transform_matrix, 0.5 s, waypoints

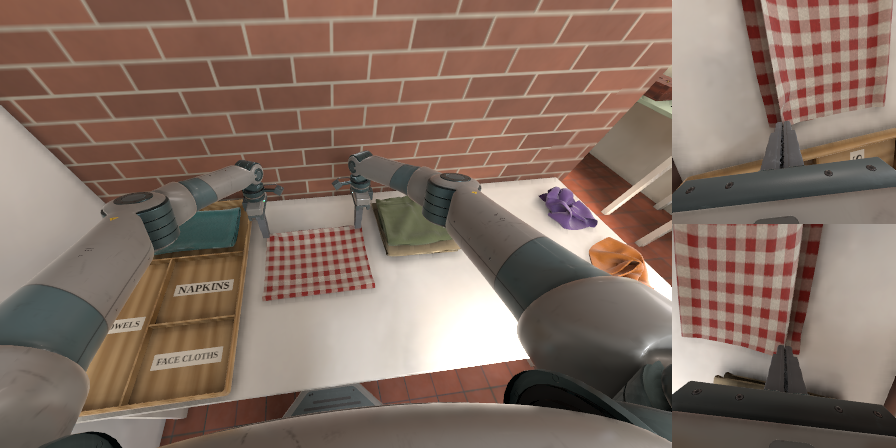R 718 -161 842, -17 1 -98, 98 0 -17, 2. L 711 191 842, -18 0 -98, -98 -1 18, 2. Base. Head -7 51. Camera 135 -9 1579, 63 -7 -78, -11 -99 0
right matrix: -0.002 0.985 -0.174 0.718 1.000 0.004 0.009 -0.161 0.010 -0.174 -0.985 0.842; gripper: 0.002
left matrix: 0.008 -0.984 -0.176 0.711 -1.000 -0.008 -0.003 0.191 0.002 0.176 -0.984 0.842; gripper: 0.002
base: 0.000 0.000 0.000
head: -0.114 0.884

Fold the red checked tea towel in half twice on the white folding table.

right matrix: -0.002 0.986 -0.169 0.723 1.000 0.003 0.004 -0.161 0.004 -0.169 -0.986 0.832; gripper: 0.005
left matrix: 0.008 -0.985 -0.171 0.714 -1.000 -0.008 0.001 0.193 -0.003 0.171 -0.985 0.833; gripper: 0.001
